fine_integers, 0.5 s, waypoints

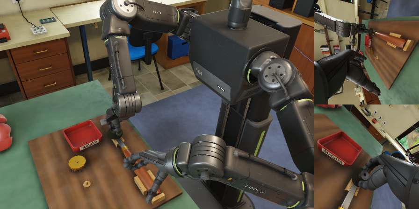R 453 -99 62, 0 0 -100, 1 -100 0, 32, tips 12 17 104, 20 61 105, 5 61 105, -8 34 56, -18 33 49. L 515 219 178, 64 -6 -76, 9 100 0, 81, tips 13 10 103, 18 -89 104, 3 -90 105, -11 -90 102, -24 -88 86. Base. Camera 684 566 723, -41 -67 -62, -86 51 1
45305,-9908,6187,-31393,-90,-40,3155,1243,1727,10430,2036,6137,10529,480,6146,10499,-805,3382,5564,-1764,3311,4947,51469,21883,17796,1135,24378,-387,8060,1267,1036,10330,1772,-8907,10424,333,-8954,10524,-1053,-9011,10210,-2362,-8788,8574,0,0,0

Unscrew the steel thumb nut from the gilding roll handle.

45343,-9851,6233,-31398,-329,5,2135,1243,2227,10430,2036,5519,10532,579,5656,10503,-807,3387,5567,-1748,3310,4956,51468,21898,17796,1139,24385,-374,8060,1262,1031,10331,1776,-8901,10426,331,-8950,10525,-1057,-9011,10210,-2364,-8787,8574,10,-2,1
